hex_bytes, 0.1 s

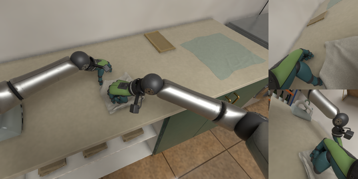R -88 507 354, -25 96 10, -90 -27 34, 0, tips 21 44 81, 17 48 124, 6 43 74, -10 40 67, -22 38 59. L -157 530 536, 2 100 6, -35 6 -93, 86, tips 15 4 125, 21 -97 125, 4 -97 126, -13 -98 121, -28 -97 106. Camera 547, 0 77 64, 100 0 0

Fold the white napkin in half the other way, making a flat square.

800800800800800800FFF8008008008008008008008008008008008008008008007FD7F28038008008001F6800800800800800800800800800800800800800800800
